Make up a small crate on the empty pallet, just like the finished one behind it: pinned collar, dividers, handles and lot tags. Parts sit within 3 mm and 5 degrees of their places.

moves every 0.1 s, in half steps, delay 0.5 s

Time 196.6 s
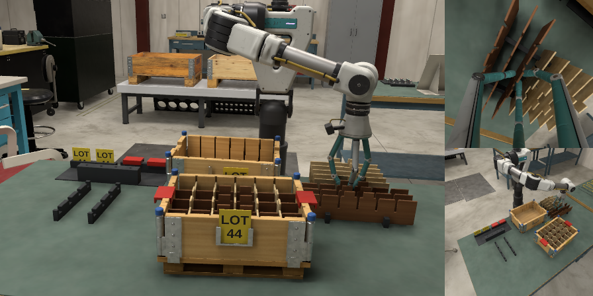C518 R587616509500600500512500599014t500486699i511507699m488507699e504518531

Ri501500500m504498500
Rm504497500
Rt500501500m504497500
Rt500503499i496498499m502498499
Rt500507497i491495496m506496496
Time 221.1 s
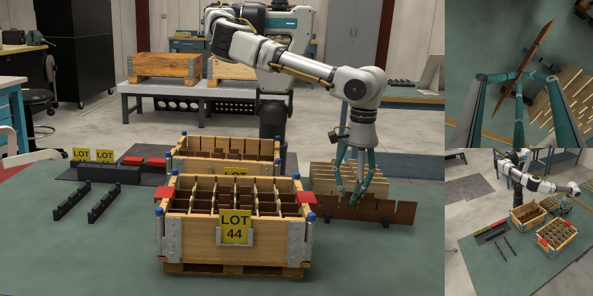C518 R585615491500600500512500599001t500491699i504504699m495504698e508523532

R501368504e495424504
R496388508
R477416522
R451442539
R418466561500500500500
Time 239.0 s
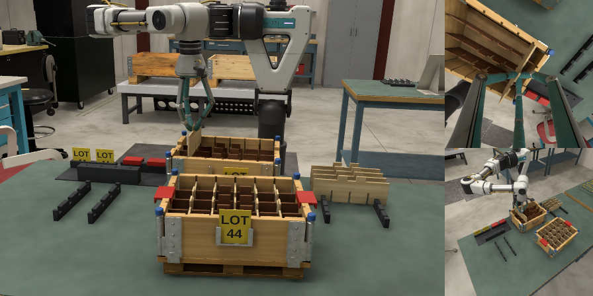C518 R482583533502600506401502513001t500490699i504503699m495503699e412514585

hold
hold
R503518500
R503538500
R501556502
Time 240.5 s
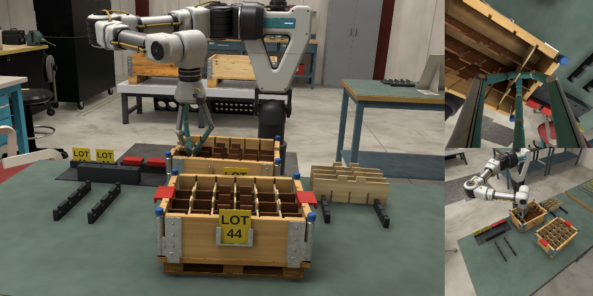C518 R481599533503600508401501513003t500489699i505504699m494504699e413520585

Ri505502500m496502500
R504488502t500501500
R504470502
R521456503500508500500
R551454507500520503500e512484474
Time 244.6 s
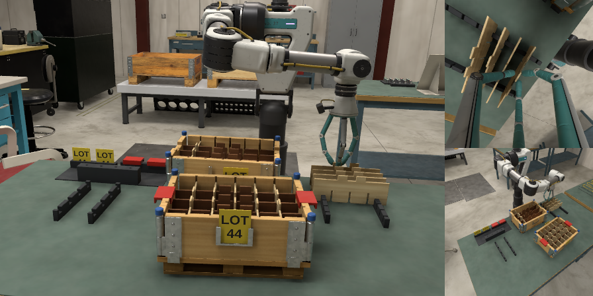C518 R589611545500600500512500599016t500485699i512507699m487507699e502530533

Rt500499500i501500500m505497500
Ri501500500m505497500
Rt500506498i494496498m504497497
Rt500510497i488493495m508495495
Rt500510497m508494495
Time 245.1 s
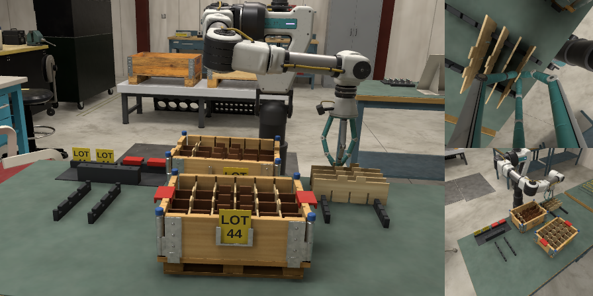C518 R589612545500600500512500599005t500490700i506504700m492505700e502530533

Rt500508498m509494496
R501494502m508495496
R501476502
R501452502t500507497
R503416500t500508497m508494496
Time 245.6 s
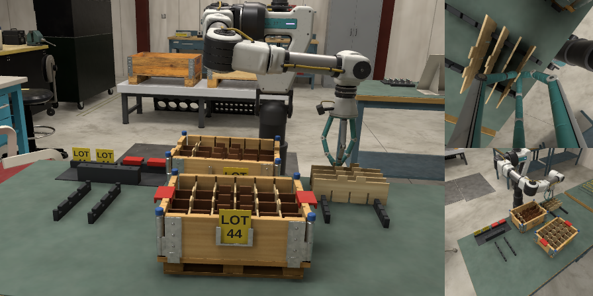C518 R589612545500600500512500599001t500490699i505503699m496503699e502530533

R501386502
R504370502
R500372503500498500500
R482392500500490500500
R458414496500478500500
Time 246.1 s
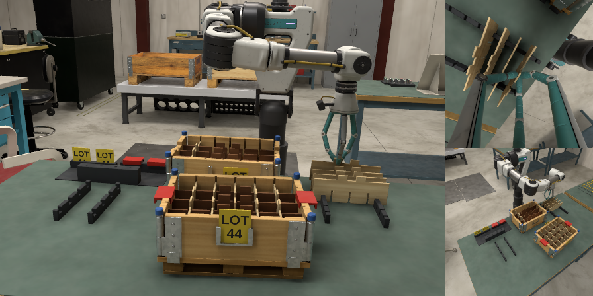C518 R589605545500600500512500599001t500491699i505504699m496503699e501526532

R417438492500460500500
R383452486500446500500
R360462483502434499500
R350468483502430499500
R347472483501428502500
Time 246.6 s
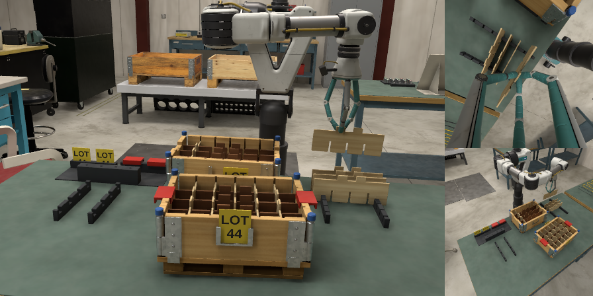C518 R586581545500600499507501600001t500491699i505504699m496503699e498513531

R347474483500428500500
R350472483500426500500
R350472483500426500500
R351474482498426501500
R351474482498426501500
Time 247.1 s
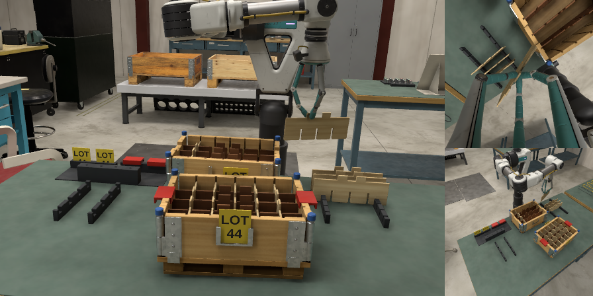C518 R558573541502600500463501593001t500491699i505504699m496503699e469511536

R351474482498426501500
R352474483500428500500
R358480484500432500500e400502611
R372490485498438501500e416500605
R407512489498452501500e441508579
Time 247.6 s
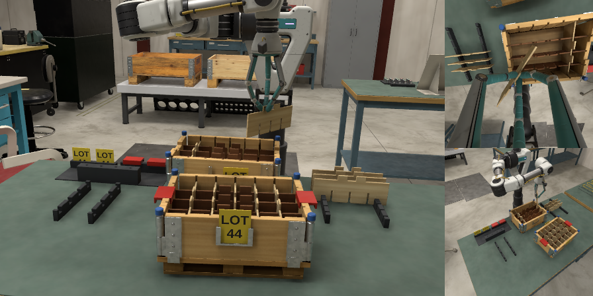C518 R525567537503600500421502561001t500491699i505504699m496503699e439512552

R444532495498470501500
R476550499
R493552498
R500538500
R504520502
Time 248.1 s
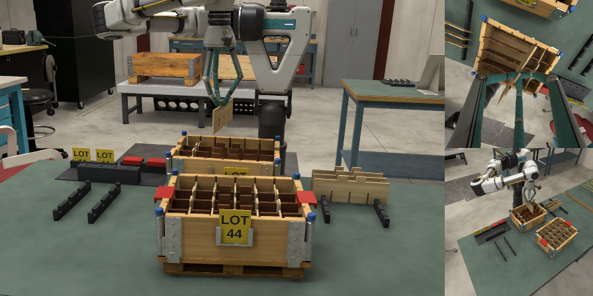C518 R496565533503600501402503518001t500491699i505504699m496503699e419513573

hold
hold
R503498503500498500500
hold
hold
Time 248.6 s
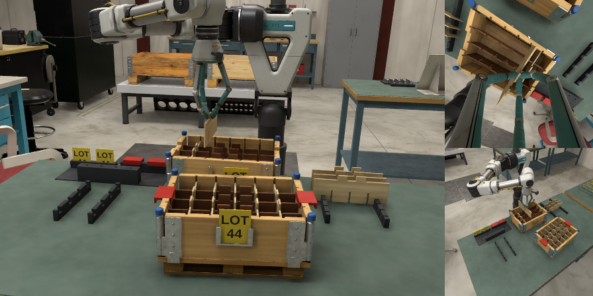C518 R493574533503600501401503512001t500491699i505504699m496503699e417517577

hold
R504504502497498500500e493494514
R504508502494496500500
R504508502
hold
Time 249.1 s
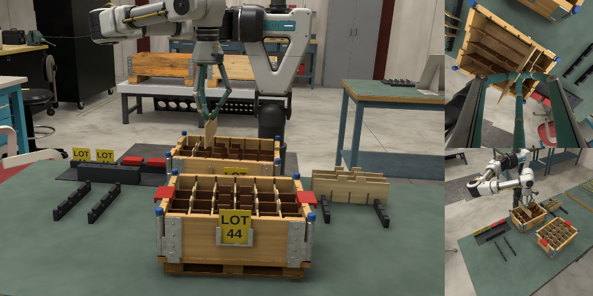C518 R493574533503600501401503511001t500491699i505504699m496503699e417517577

R503500500498500501500
hold
hold
Rt500507498m509494496
R501500502
R501502502
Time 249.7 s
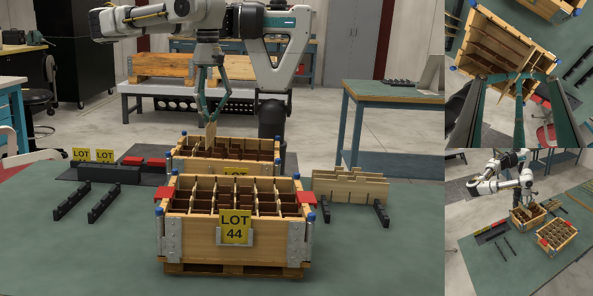C518 R493576532503600498400503509001t500491699i505504699m496503699e416516578

R501510502
R503518503
R501522504
R502516506
R502512506
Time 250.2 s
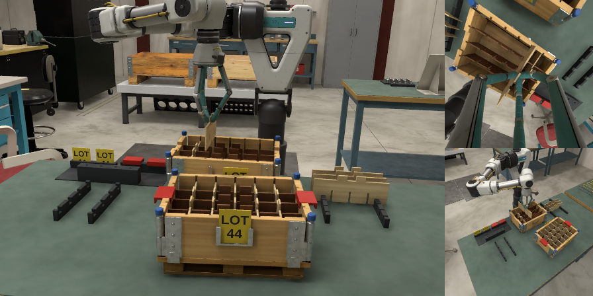C518 R493576532503600498400503510001t500491699i505504699m496503699e416516578

R504512505
R503514503
R504514502
R503510500
hold
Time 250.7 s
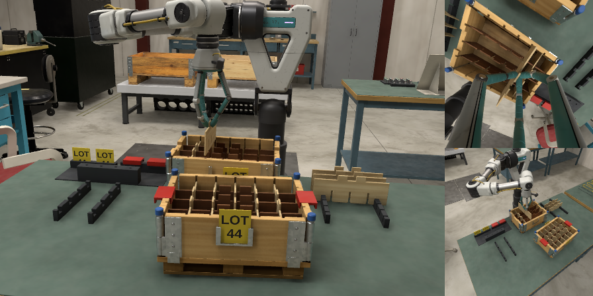C518 R493580533503600498400503510001t500491699i505504699m496503699e416518579

hold
hold
R503486500
R503474500
R503462500
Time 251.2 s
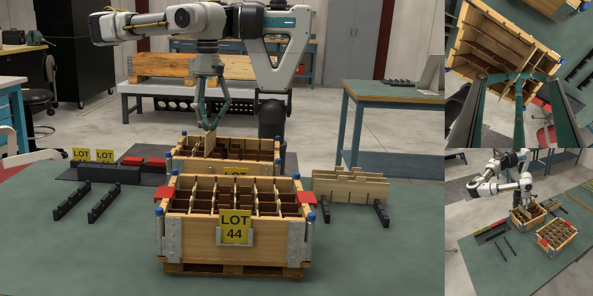C518 R493582533503600498400503510001t500491699i504503699m496503699e416519579

R503460503
R503464500
R503472497
hold
hold
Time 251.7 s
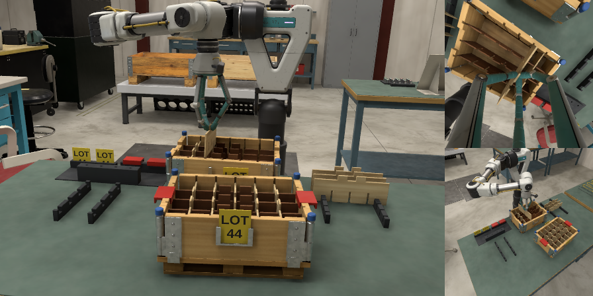C518 R493580533503600498400503510001t500490699i504503699m496503699e416518579

hold
hold
R502502499506500498500
R500506497510498497500
R500506497510498497500
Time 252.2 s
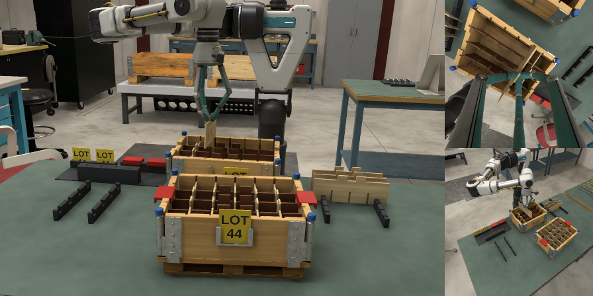C518 R493575532503600498400503510001t500490699i504503699m496503699e416516578

hold
hold
hold
hold
hold
R504500502
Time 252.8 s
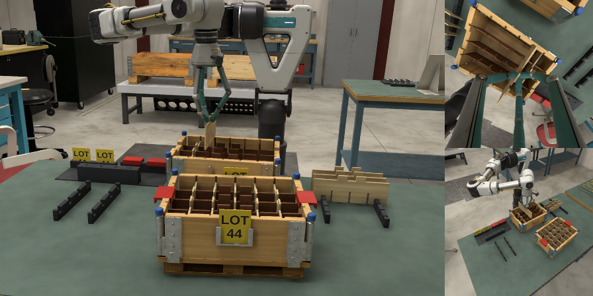C518 R493576532504600503400504509001t500490699i504503699m496503699e417517577

R504504502
R504514502
R504522502
R504520505
R504514507
R502512509
R502514506
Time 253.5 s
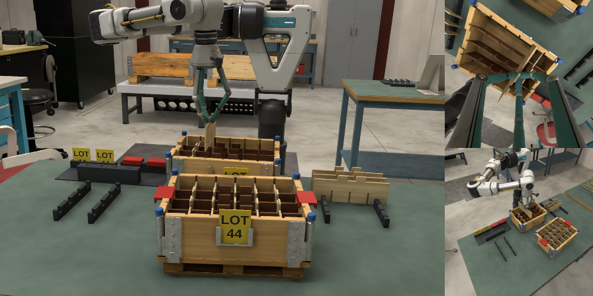C518 R493576532504600503400504509001t500490699i504503699m496503699e417518577

R501516502
R503514500
hold
hold
hold
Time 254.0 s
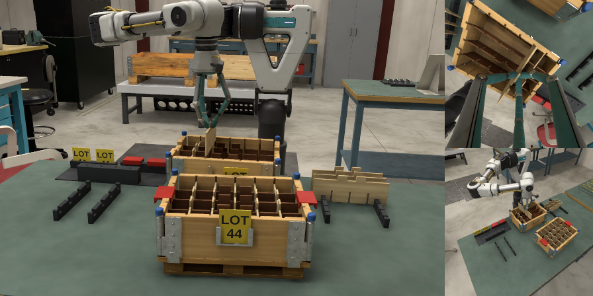C518 R493580532504600503400504509001t500490699i504503699m496503699e417519578

hold
R502498499504500499500
R500498494507500499500
R501498492510500499500
R502498490510500499500
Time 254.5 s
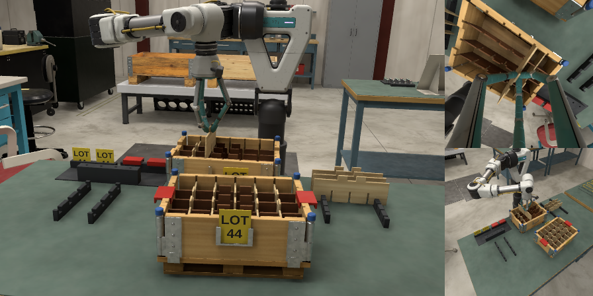C518 R493583532504600503400504509001t500490699i505503699m496503699e417520578

R503504495507500499500
R502512499
R501524502
R503534503
R503546503
R504552502e496514508
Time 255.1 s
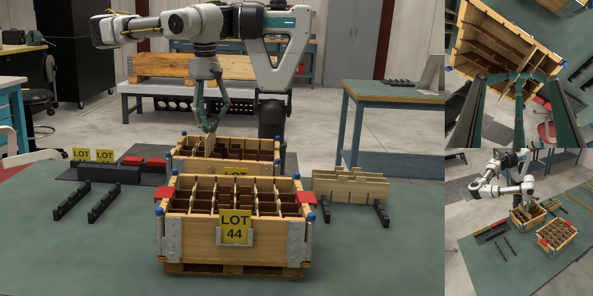C518 R493583531505599509401504509001t500490699i504503699m496503699e418521576

R501556502
R501552502
R501542502
R504528502t500506498i493495497m507496497
R503508503t500502499i498498499m502499499
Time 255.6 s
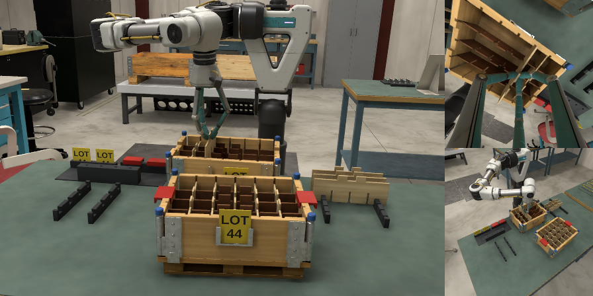C518 R493590531505599510401504509001t500490699i504503699m496503699e418524576

R503492503t500499500i501500500m499500500
Rt500499500i501501500m499500500
R503490500t500498500i502501500m498501500
Rt500498500i502501500m498501500
Rt500496500i503502500m497502500
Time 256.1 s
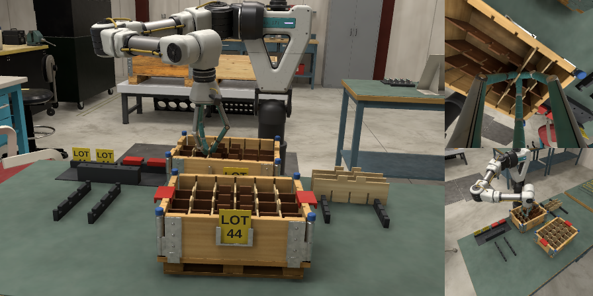C518 R493600531505599510401504509001t500490699i505503699m496503699e418527577

Rt500498500i504502500m496502500
R503498503m496502500
R503488503i503501500
R503470503m498501500
R520454502501508502500
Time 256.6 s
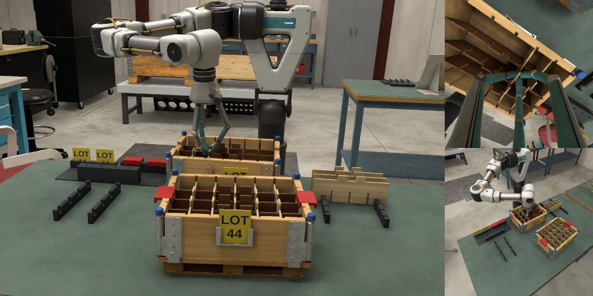C518 R493598531505599510401504509007t500487700i507505699m493505699e418526577

R548452504500522503500
R587462507500540506500t500496500i504502500m496502500
R623476509499556508500
R647488509499568508500e585504402
R658494510499574508500e599506398
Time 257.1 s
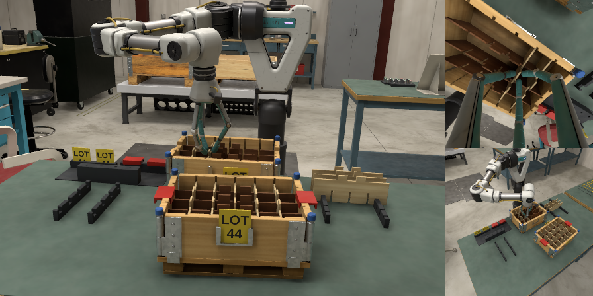C518 R493596531505599510401504509015t500485700i512507699m488507699e418525576

R659498512498576507500e609506403
R661500513498576507500e618506408
R661500513497578505500
R661500513497578505500
R659500512495578507500
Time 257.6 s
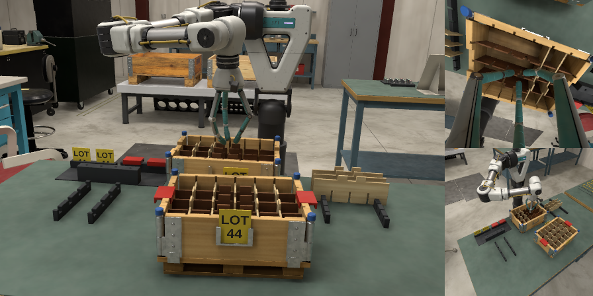C518 R514590532504600508410500543024t500481700i516509699m484509699e433525558

R659498512495576504500
R658498513495576504500
R658500513494576502500
R645508513494570502500
R624516510494560502500
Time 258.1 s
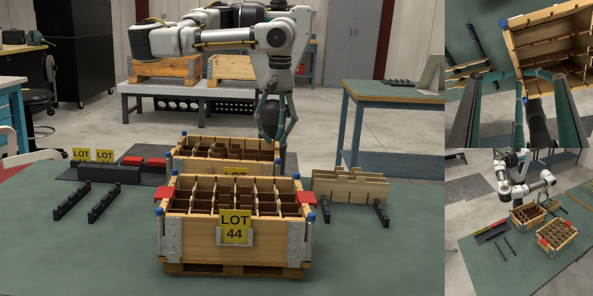C518 R547590534502600505446497584024t500481700i516509699m484509699e462526539

R589532509496544501500
R549552506
R521564503499510498500
R504566502
R501552502
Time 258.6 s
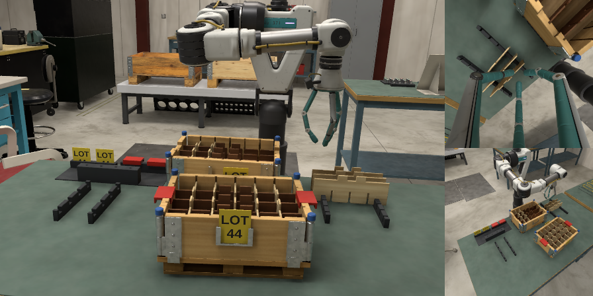C518 R579591535500600501497499600024t500481700i516509699m484509699e494526532

R500530503
R501512502
hold
hold
hold
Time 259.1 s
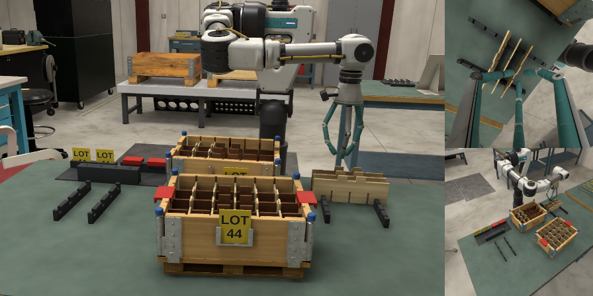C518 R588603536499600500512500599024t500481700i516509699m484509699e500533533

R501512502
R501524504t500502500i499499500m501499500
R501532504t500504499i496498499m504497499
R503532503t500502500i499499500m501499500
R501522502t500505500i497498500m503498500
Ri498499501m503499501
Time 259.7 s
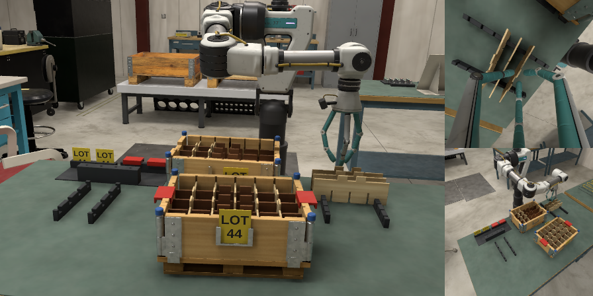C518 R588605536500600500512500599024t500481700i516509699m484509699e499534533

Rt500505500i497498500
Rt500505500i497498500m504498500
Rt500505500i496498500m504497500
Rt500505500m504497500
Rt500499500i496498500m500499500
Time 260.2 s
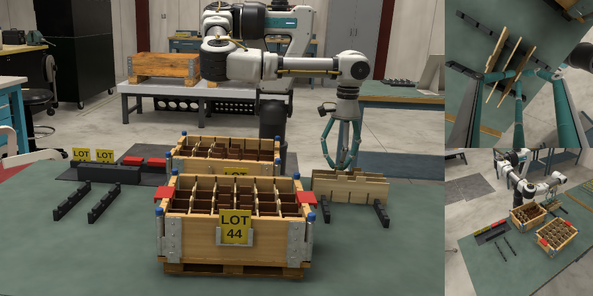C518 R588611536500600500512500599016t500487699i513507699m487507699e499537534

Ri496497500
Ri496497500m499500499
Ri496497500
Rt500504499i497497499m504498499
Rt500508497i493495496m509495497
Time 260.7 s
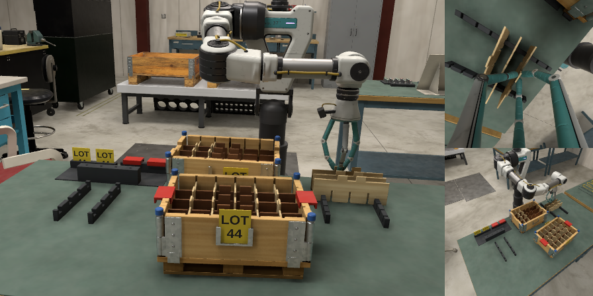C518 R588611536500600500512500599006t500492700i509506700m492506700e499537534

Rt500510496i491493495m511494496
hold
Ri491493496m508494497
R503496500
R503478500
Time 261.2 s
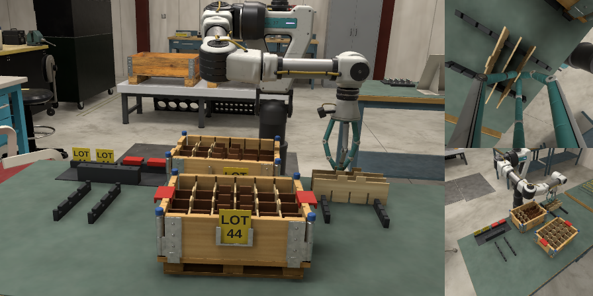C518 R588611536500600500512500599003t500490700i505504700m493505699e499537534

R504452502
R503416503
R503388503
R503372503
R500372503
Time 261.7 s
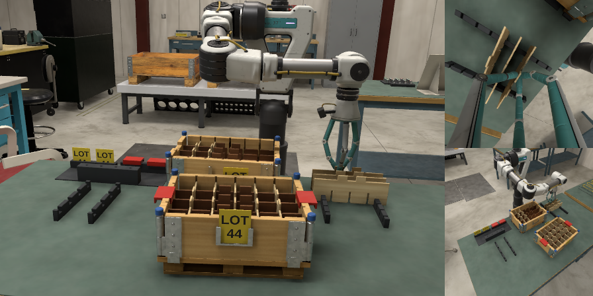C518 R588611536500600500512500599001t500491699i504504699m495504699e499536534

R487390500500492500500
R466412500500482500500
R426434497500460500500e422450501
R391450495500442500500e389450508
R364462492500428500500
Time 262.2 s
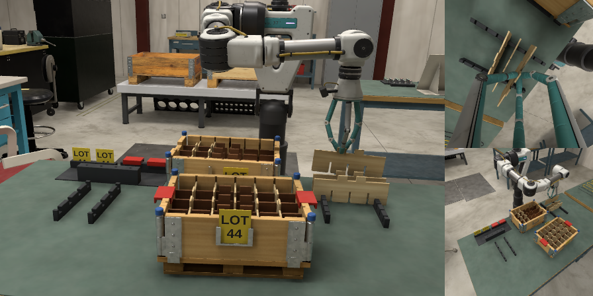C518 R588592536500600500512500599001t500491699i504504699m495504699e500525532

R353470493500420500500
R350472493500418500500
R350474493500416500500
R350474493500416500500
R351476495498416501500
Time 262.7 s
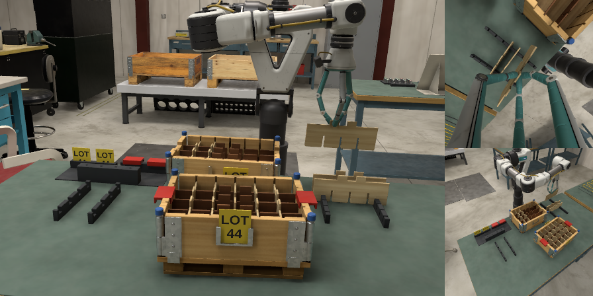C518 R575576535501600499488501599001t500491699i504504699m495504699e483515533

R353476493498418501500t500508498i492493496m509494496
R353476493498418501500
R356478494498420501500
R364486494498424501500
R394502495498438501500
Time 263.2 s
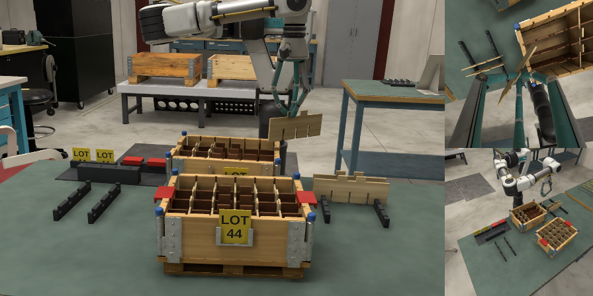C518 R543570533502600499434502575001t500491699i504504699m495504699e451514544

R426520497498456501500
R462538498500476503500
R487546500
R500534500
R504518502
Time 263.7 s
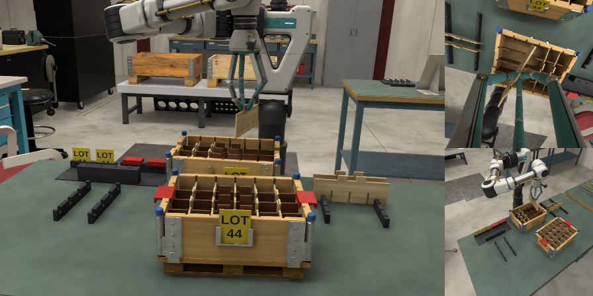C518 R512566531503600499404503526001t500491700i504504699m495504699e428515563

R503504503500500500500
hold
hold
hold
R504502499
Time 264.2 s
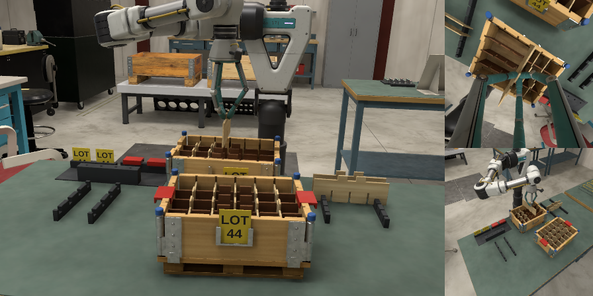C518 R504574531502600500401502512001t500491700i504504699m495504699e424519567

R507506496
R507510496
R504510499
R504516502
R503522503
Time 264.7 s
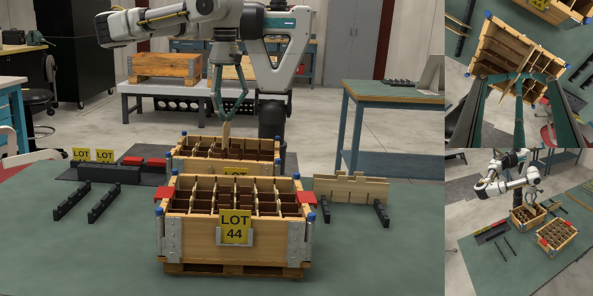C518 R504574531503600500401503512001t500491700i504504699m495504699e424519567

R502520506
R501514507
R501510507
R501512504
R503514503
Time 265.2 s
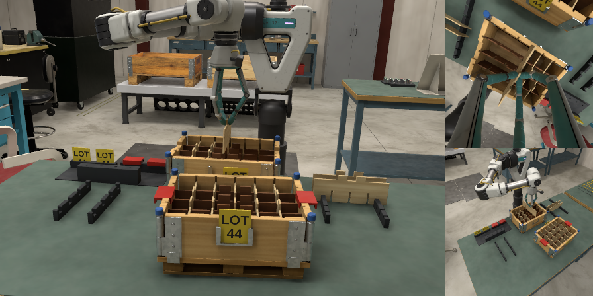C518 R505578530503600500401503512001t500491700i504504699m495504699e424520567

R503514500
hold
hold
hold
hold
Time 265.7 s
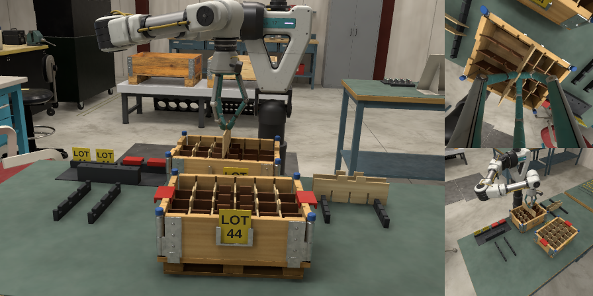C518 R505581531502600500401503512001t500491700i504504699m495504699e424522568

R502498499504500499500
R502498496507500499500i492494497m508494497
R502498493509500498500
R501500492509500498500
R500506494
R502512499504502499500
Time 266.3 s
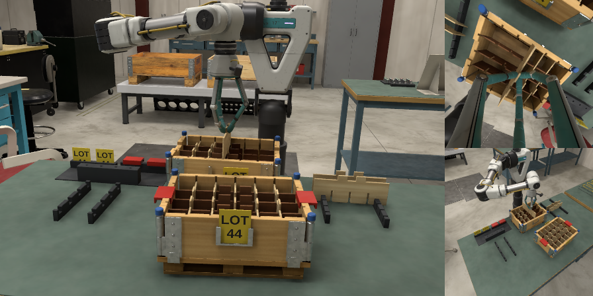C518 R505582531503600500401503512001t500491700i504504699m495504699e424523568

R503524500e495506507
R504534502
R501546502
R503554503
R501556502
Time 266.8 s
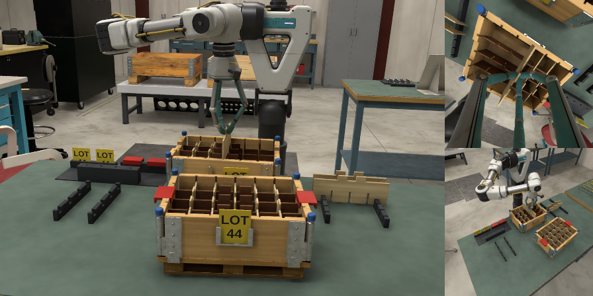C518 R504584529504600506401503512001t500491700i504504700m495504699e425524567

R503552503i491494496m508495496
R503540503
R503528503t500506498i493496497m506496497
R503508500t500502499i498499499m502498499
R504494502t500499500i501500500m499500500
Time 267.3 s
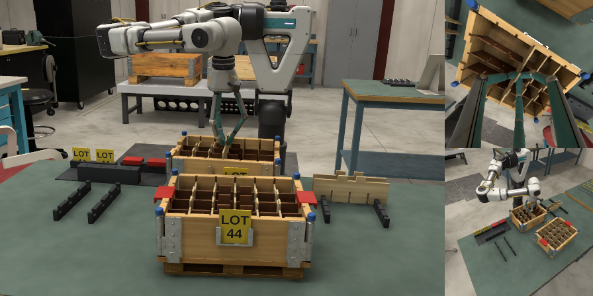C518 R504593529504600506401503513001t500491700i504504700m495504699e425527568

R504488502t500499500i501500500m499500500
Rt500498500i502501500m498501500
Rt500498500i502501500m498501500
Rt500495500i506503500m495502500
Rt500497500i506502500
